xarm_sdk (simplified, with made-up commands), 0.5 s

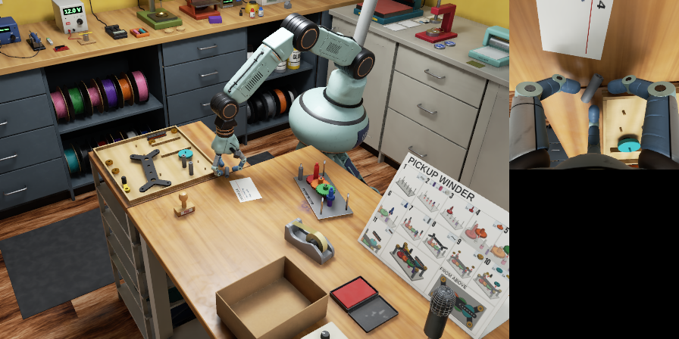R -287 -563 815, 0 -1 -100, -89 -45 1, 44, tips 0 -30 132, 26 15 133, -26 15 133. Base. Camera 481 -1831 1824, -38 74 -56, 89 46 1
arm.set_servo_cartesian([-287.4, -562.7, 814.8, 179.5, -0.6, -63.5])
arm.set_gripper_position(261)
arm.move_thumb(0.0, -29.9, 132.3)
arm.move_index(25.8, 15.0, 132.6)
arm.move_middle(-26.0, 14.7, 132.8)
base.move(0.0, 0.0, 0.0)

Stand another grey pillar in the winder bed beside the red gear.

arm.set_servo_cartesian([-287.0, -563.5, 805.0, 179.5, -0.6, -63.5])
arm.set_gripper_position(262)
arm.move_index(25.8, 15.2, 132.2)
arm.move_middle(-26.2, 14.8, 132.9)
